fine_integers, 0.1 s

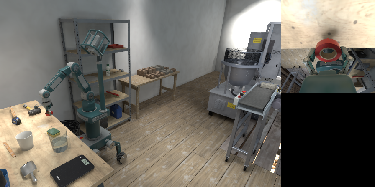R 463 46 972, -1 -1 -100, 0 -100 1, 61. Base. Camera 975 1613 1763, -70 -61 -38, -66 75 1
46291,4614,97164,31353,-9,-96,6069,0,0,0

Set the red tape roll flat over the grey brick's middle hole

47147,4165,101896,31355,-7,-131,4881,-1,0,0
